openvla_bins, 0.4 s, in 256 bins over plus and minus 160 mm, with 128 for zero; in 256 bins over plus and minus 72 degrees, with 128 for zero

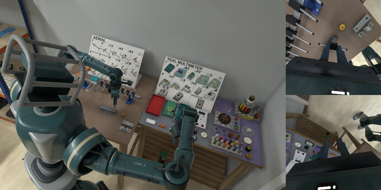R 182 232 1035, -11 70 71, -91 22 -36, 32. L -174 33 1263, -12 70 70, 6 71 -70, 23. Base. Camera 1056, 11 -70 -71

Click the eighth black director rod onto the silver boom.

128 128 128 128 128 128 73 198 103 144 126 141 141 27 128 128 128
